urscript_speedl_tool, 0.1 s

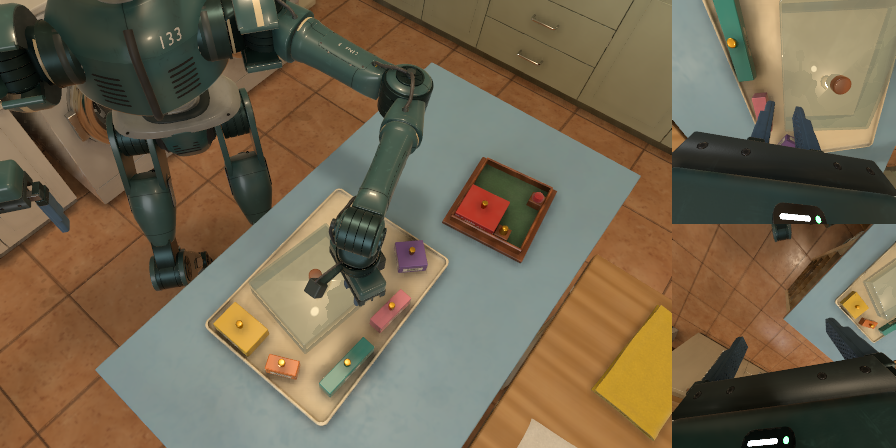R -445 609 355, 0 100 0, 97 0 25, 110. L 38 821 358, 0 100 0, -44 0 90, 27. Base. Camera 1737, 0 86 52, 100 -1 0

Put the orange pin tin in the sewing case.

speedl(in_tool([0.000, 0.000, 0.000, 0.00, 0.00, 0.00]), a=5) # right
rq_move(0) # right
speedl(in_tool([0.237, -0.039, 0.001, 0.03, 0.01, -0.43]), a=5) # left
rq_move(193) # left
set_base([0.000, 0.000, 0.00])
